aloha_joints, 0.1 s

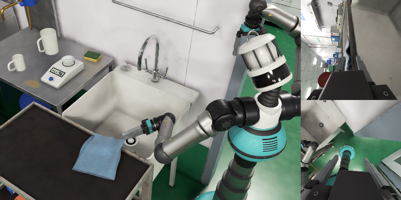R joints 123 26 -78 90 -58 115 -106, 334 -61 1287, 0 0 -100, 0 -100 0, 80. L joints -1 46 -25 101 -29 -115 30, 272 505 901, -7 97 -24, 22 -22 -95, 33. Torso joints 292. Camera -708 677 2072, 70 -21 -68, -24 -97 4
[-0.010, 0.800, -0.434, 1.763, -0.498, -2.014, 0.521, 0.42, 2.151, 0.458, -1.356, 1.565, -1.004, 2.001, -1.848, 1.00, 0.292]

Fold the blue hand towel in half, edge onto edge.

[-0.019, 0.792, -0.424, 1.767, -0.509, -2.011, 0.515, 0.42, 2.150, 0.458, -1.356, 1.566, -1.004, 2.000, -1.847, 1.00, 0.292]
